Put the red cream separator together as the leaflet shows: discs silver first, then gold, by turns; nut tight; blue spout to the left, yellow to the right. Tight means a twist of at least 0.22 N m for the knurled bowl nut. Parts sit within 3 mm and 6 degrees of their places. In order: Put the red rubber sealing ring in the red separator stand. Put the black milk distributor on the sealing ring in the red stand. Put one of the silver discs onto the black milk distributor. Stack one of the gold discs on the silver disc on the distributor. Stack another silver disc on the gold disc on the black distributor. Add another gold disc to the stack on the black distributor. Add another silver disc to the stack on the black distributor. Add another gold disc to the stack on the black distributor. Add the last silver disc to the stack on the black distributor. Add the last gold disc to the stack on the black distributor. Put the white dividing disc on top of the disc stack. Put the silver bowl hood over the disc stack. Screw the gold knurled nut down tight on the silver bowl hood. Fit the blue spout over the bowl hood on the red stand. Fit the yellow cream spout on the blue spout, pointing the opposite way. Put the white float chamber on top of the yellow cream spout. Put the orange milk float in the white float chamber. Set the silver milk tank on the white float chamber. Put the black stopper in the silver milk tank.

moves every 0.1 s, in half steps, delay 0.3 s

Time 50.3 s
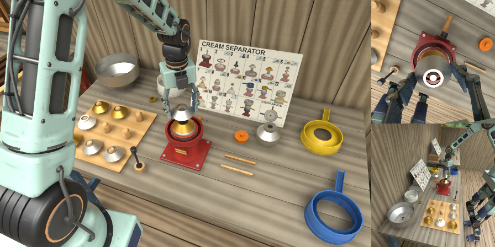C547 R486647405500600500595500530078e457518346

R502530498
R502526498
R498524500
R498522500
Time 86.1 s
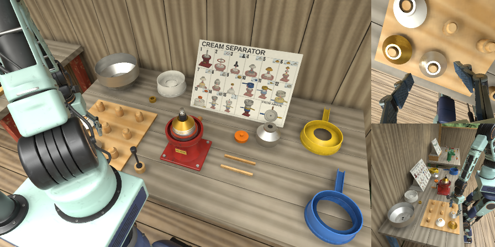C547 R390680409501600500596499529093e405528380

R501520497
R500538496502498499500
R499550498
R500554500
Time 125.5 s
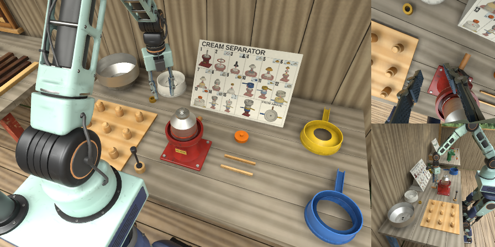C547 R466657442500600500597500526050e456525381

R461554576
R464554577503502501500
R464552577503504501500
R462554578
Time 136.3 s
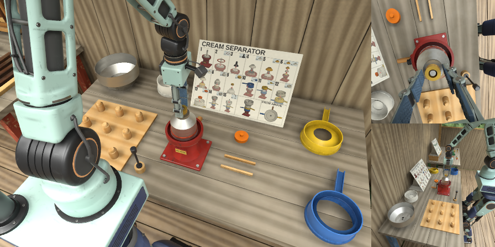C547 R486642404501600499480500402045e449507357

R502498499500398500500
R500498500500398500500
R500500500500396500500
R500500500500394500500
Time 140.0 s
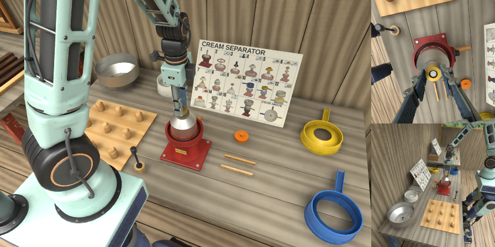C547 R486642404500600501540500592033e464507348

R500500496498604501500
R500500496498602501500
R499500496498602501500
R499500496498602501500
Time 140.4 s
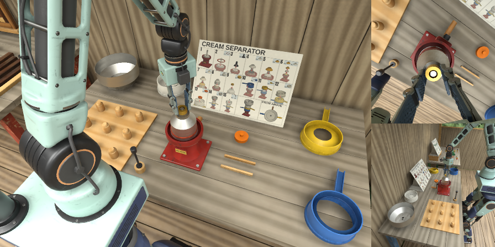C547 R486642404500600501594500535033e460507351

R496500495498606501500
R496500495498606501500
R497500497498602501500
R497500497500604500500
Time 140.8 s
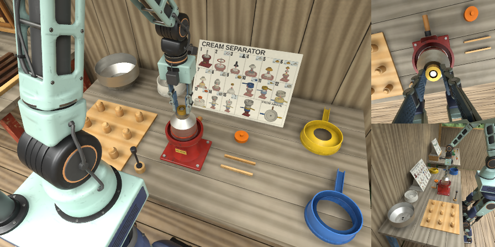C547 R487642404501600501591500459033e456507353

R497500497500604500500
R495500498501604502500
R496500500501604502500
R496500500501604502500
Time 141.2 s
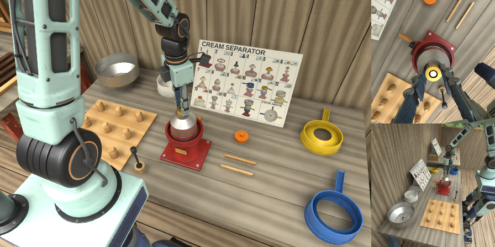C547 R487642404501600500534500406033e452507356

R496500500500604500500
R496500500498602501500
R496500500500604500500
R496498500500604500500
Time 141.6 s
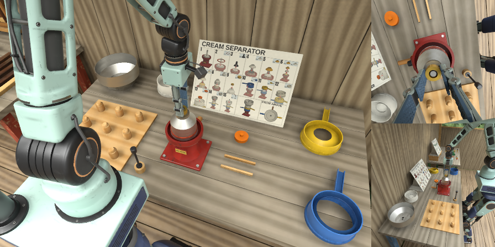C547 R487642404500600500456500410033e448508358

R496498501501604502500
R496498501501602502500
R498500501500602500500
R498500501500604500500
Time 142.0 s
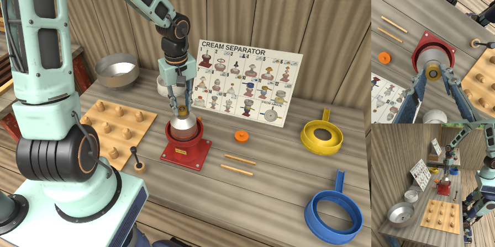C547 R486642404500600499405500468033e443509361

R500500500500580500500
R500500500500538500500
hold
hold
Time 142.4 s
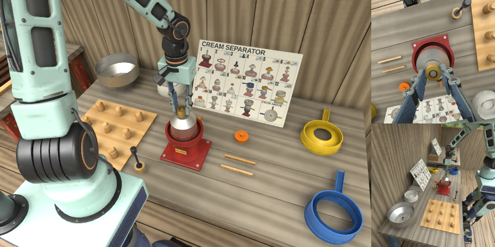C547 R486642404500600500411500545033e438510364

R500500500500498500514
R500500500500498500512
hold
hold
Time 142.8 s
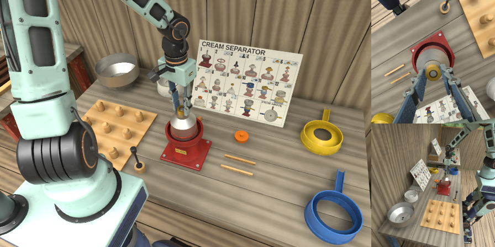C547 R486643404500600500420500560033e437511365

R500500500500494500500
R500500500500458500500
R500498500500418500500
R500498500500400500500
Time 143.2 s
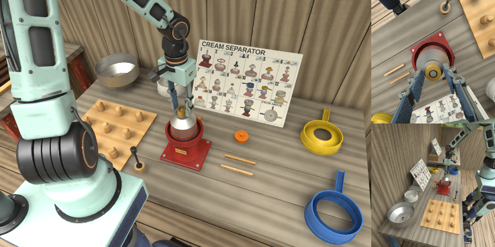C547 R486643404500600500419500559045e437511365

R500500500500398500500
R500500500500398500500
R500500500500398500500
R500500500500398500500
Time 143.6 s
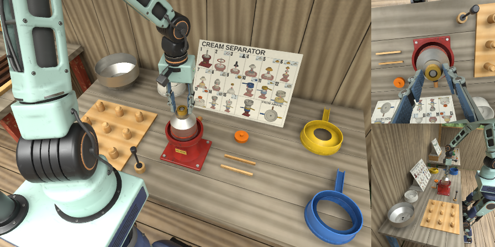C547 R486642404500600500401500511045e441509363

R498500501500398500500
R498500501500396500500
R499500498500398500500
R500500500500398500500
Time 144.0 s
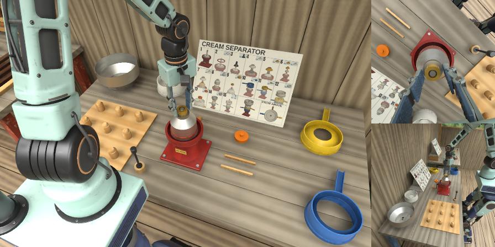C547 R486642404500600500422500438045e445508360

R500502500500398500500
R500502500498400501500
R502500499498398501500
R503498501500398500500
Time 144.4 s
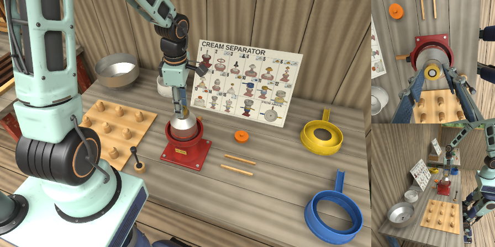C547 R486642404501600500480500402045e449507357

R501498502500396500500
R501500502500398500500
R501500502501398502500
R500500500501398502500
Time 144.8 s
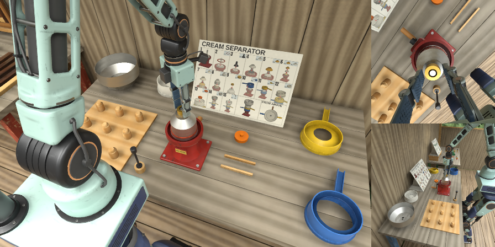C547 R486643404501600500563499422045e453507355

R500502500500398500500
R499502498500400500500
R499500498500400500500
R499500498500398500500
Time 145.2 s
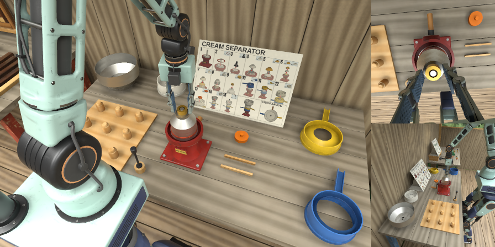C547 R486642404500600500599500490045e457507352

R500500500500398500500
R500500500500398500500
R500500500500398500500
R497500499500396500500
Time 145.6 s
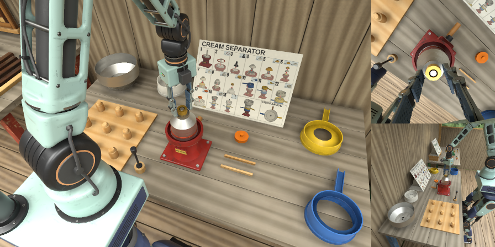C547 R486643404500600500578500563045e461507350

R498500501500398500500
R500500500500398500500
R502500499500404500500
R502500499500442500500
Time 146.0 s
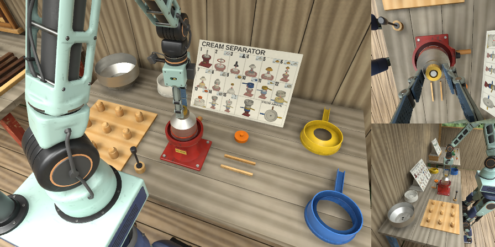C547 R486643404500600500511500599045e465508348

R500500500500482500500
hold
R500500500500500500475
hold
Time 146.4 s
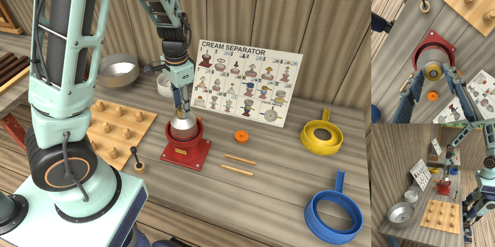C547 R486643404500600500449500586045e469509346

hold
hold
R500500500500508500500
R502500499500544500500
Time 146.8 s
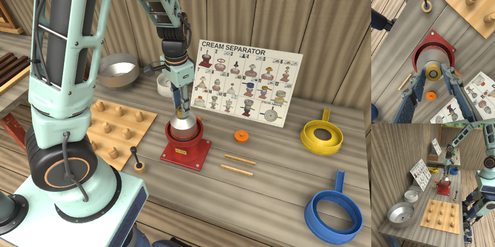C547 R486643404500600500447500585038e470509346

R502500499500584500500
R502500499500602500500
R502500499500606500500
R501500497500604500500
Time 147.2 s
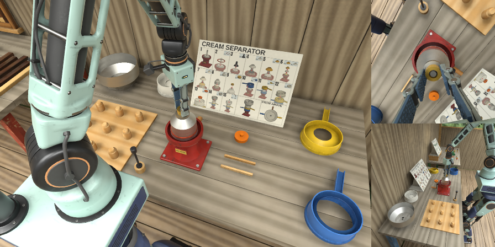C547 R486643404500600500460500592033e469509346

R501500497500604500500
R501500497499604498500
R500500496499606498500
R500500496500606500500
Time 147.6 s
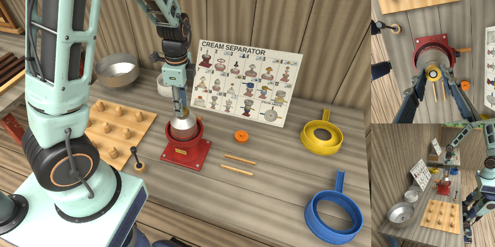C547 R486643404499600500536500593033e464508349

R502500495500604500500
R500500496498606501500
R500500494498604501500
R498500494498604501500
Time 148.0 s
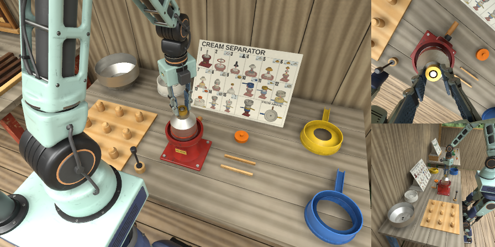C547 R486643404500600501592500540033e460507351

R498500494498606501500
R498500494498604501500
R498500494498604501500
R497500497499604503500
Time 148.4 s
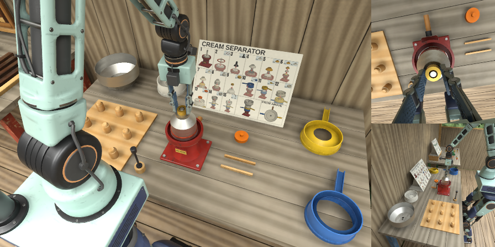C547 R487643404501600501592500462033e456507353

R497500497499606503500
R497500497498604501500
R497500499500604500500
R497500499500604500500
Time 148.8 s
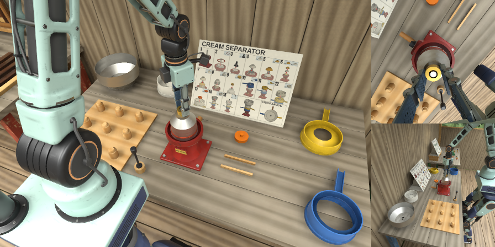C547 R487643404501600500537500407033e452507356

R497500499500604500500
R498500501500604500500
R498500501500604500500
R498500501500604500500
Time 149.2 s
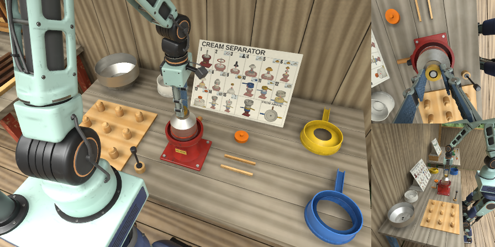C547 R487643404500600500460500408033e448508359

R498498501500602500500
R498498501500602500500
R499498503500604500500
R499500503500604500500
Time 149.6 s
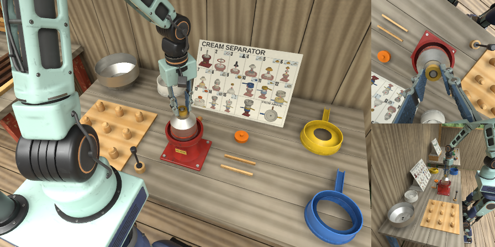C547 R486643404500600500406500465033e443509362

R499500503500598500500
R501498502500560500500
hold
R500498500500502500500
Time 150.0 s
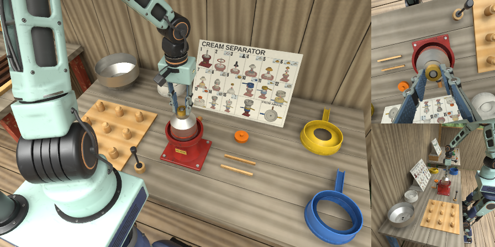C547 R486643404500600500409500542033e438511365

hold
R500498500500500500514
R501498502500500500512
R500500500
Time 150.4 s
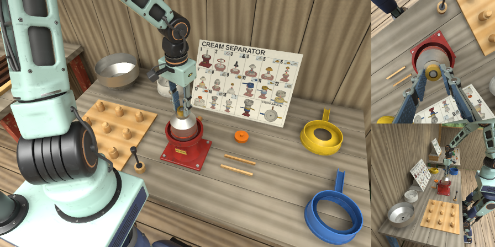C547 R486643404499600500424500565033e436511367

hold
R499500498500492500500
R500500500500454500500
R502500499500414500500
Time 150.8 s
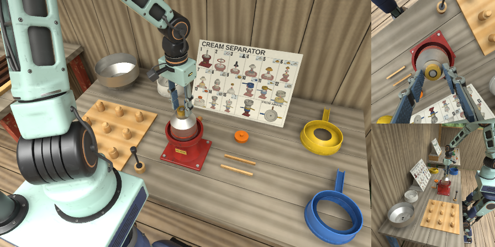C547 R486643404499600500424500565045e436511367

R500500500500396500500
R500500500500396500500
R498500501500394500500
R500500500501394502500
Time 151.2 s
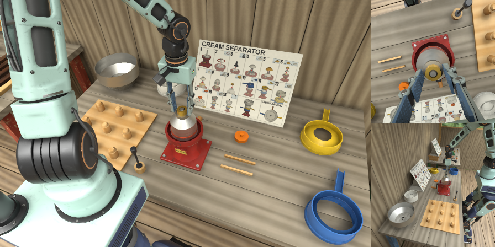C547 R486643404500600499403500526045e438510365

R500500500501394502500
R500498500500394500500
R500500500500396500500
R500500500500392500500
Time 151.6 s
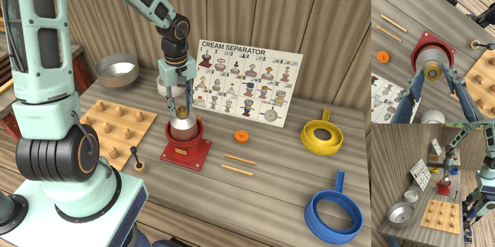C547 R486643404500600499415499447045e444509362

R501500502500394500500
R501500502500394500500
R500500500500396500500
R502500499500394500500
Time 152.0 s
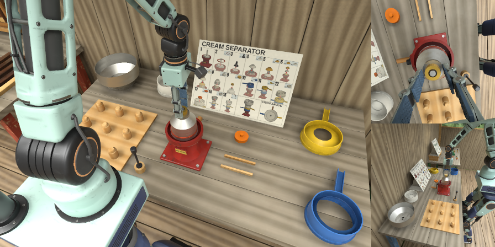C547 R486643404501600499480500402045e448508358

R502500499500394500500
R500500500500396500500
R499500498498394501500
R499500498498392501500
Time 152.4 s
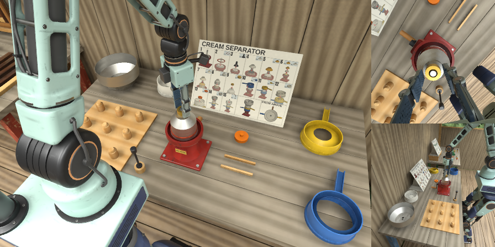C547 R486643404501600500557500418045e452507356

R500500500501392502500
R500500500501394502500
R500500500500396500500
R498500501500394500500
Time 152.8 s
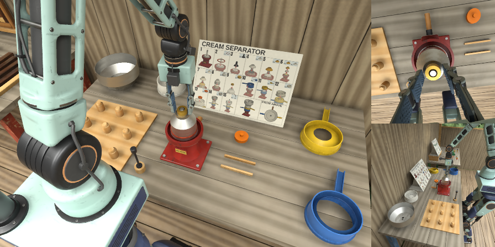C547 R486643404501600500599499486045e456507353

R500500500500392500500
R502498499500402500500
R500500500500438500500
hold
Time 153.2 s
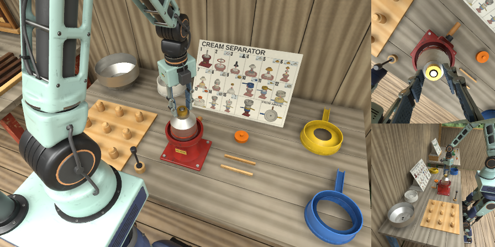C547 R486643404500600500579500562045e461507351

R500500500
R500500500500502500475
hold
R500500500
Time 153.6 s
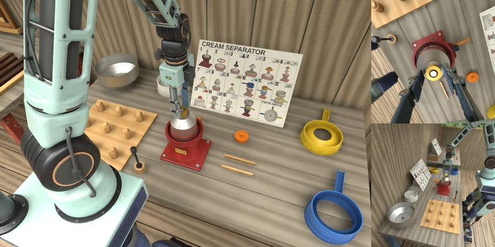C547 R486643404500600500550500587045e463508349

hold
R500500500500500500500
hold
R500500500500508500500
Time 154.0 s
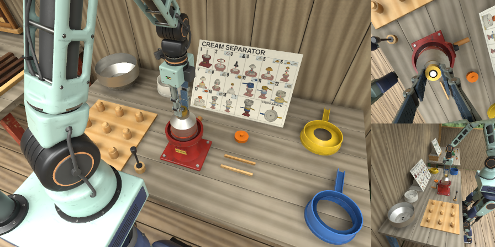C547 R486643404500600500551500586032e463508349

R501498497500544500500
R501498497500586500500
R499498498500604500500
R499498498500608500500
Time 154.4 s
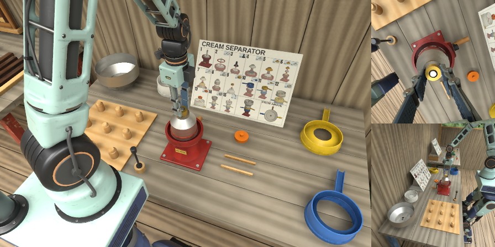C547 R486643404500600500557500582032e463508350

R499498498500608500500
R499500498498608501500
R499500498498608501500
R499500496500608500500
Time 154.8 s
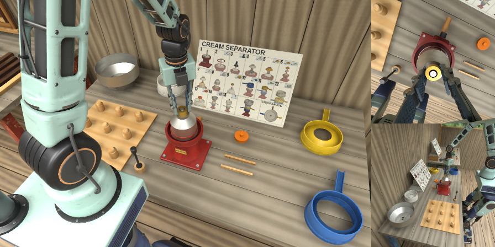C547 R486643404500600501598500519032e459507351

R499500496500606500500
R499500496498606501500
R499500498498606501500
R499500498500608500500
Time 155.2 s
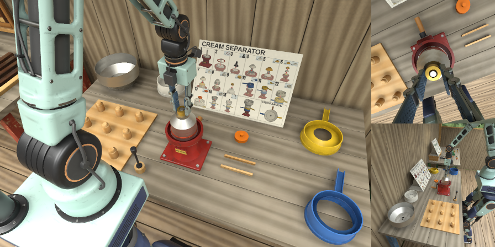C547 R486643404501600501581500441032e455507354

R497500499500608500500
R497498499500602500500
R497498499500576500500
R500500500500484500500
